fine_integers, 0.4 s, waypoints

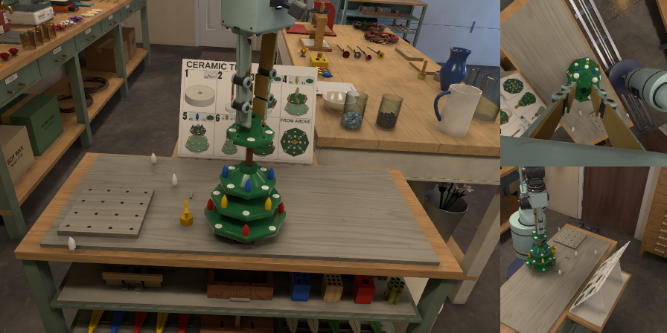R 433 -414 307, 0 0 -100, -77 64 0, 39. Camera -282 -390 613, 85 -3 -52, 0 -100 6
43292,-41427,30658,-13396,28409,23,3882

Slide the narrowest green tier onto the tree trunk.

43091,-41431,30058,-13571,28325,-6,2907
